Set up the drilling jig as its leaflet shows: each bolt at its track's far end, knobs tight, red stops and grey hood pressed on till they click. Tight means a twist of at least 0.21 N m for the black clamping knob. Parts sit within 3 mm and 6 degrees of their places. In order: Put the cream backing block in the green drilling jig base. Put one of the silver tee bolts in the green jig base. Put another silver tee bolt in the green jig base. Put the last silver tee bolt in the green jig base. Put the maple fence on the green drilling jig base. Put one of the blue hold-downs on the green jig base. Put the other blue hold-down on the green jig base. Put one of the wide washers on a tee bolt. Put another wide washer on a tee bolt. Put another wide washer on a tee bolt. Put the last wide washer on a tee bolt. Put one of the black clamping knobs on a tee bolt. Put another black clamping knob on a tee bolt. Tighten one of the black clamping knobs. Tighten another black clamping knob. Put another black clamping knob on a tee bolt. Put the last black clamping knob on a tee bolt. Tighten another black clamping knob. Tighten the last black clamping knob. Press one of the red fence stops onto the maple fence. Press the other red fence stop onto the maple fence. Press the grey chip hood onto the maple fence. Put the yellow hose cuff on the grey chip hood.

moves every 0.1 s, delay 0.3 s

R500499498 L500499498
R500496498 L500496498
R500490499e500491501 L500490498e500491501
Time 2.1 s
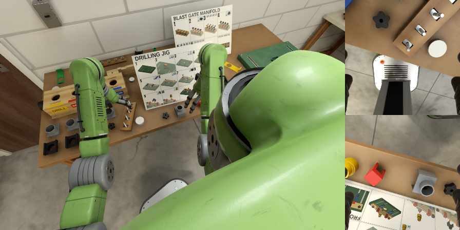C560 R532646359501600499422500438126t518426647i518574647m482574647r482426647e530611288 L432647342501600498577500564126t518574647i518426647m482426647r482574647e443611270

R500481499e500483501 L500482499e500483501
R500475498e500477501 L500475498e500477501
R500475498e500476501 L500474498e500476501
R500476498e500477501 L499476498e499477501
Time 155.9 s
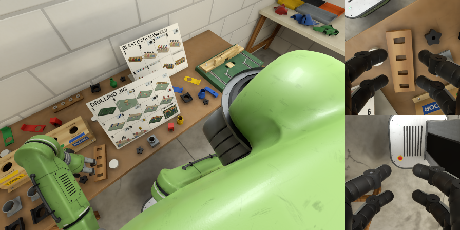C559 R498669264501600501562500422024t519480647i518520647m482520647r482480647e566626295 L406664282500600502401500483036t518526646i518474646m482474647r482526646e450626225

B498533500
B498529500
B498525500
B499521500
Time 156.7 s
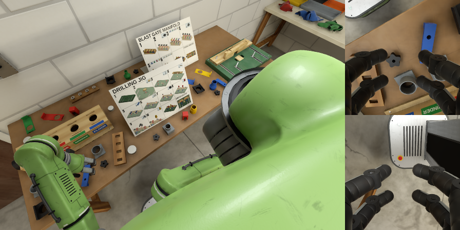C559 R498669264501600501562500422024t519480647i518520647m482520647r482480647e565626294 L406664282500600502401500483036t518526646i518474646m482474647r482526646e449626224

hold
hold
Rt500499500i500502500m500502500r500498500 L492510505
Rt500494500i500506500m500506500r500494500 L482522508500501500500e492507510
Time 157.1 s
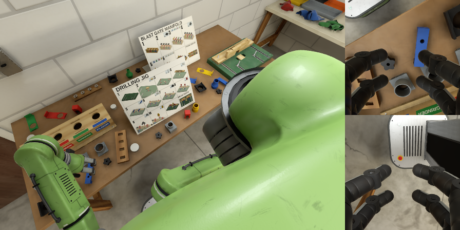C559 R498669264501600501562500422024t519480647i518520647m482520647r482480647e565626294 L406664282500600502401500483036t518526646i518474646m482474647r482526646e448626223

L474534510
L472541510501501500500
L480543507
L491540502
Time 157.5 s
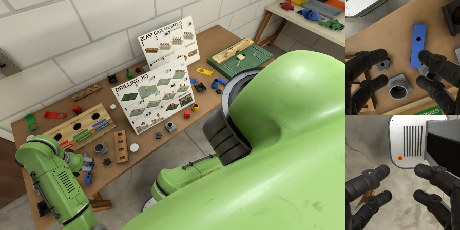C560 R498669264501600501562500422033t519475647i518524647m482524647r482476647e564626293 L399672285500600501401500484036t518526646i518474646m482474647r482526646e444629226

L498530499
L501519498
L502509498
hold
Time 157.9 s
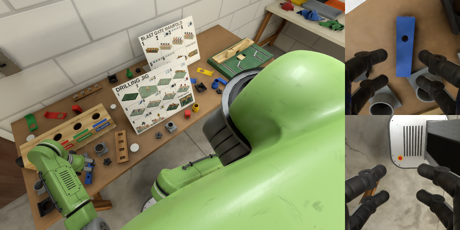C560 R498669264501600501562500422036t519474647i518526647m482526647r482474647e565626293 L394687286501600501401501484036t518526646i518474646m482474647r482526646e443633228

L500500499
hold
hold
hold
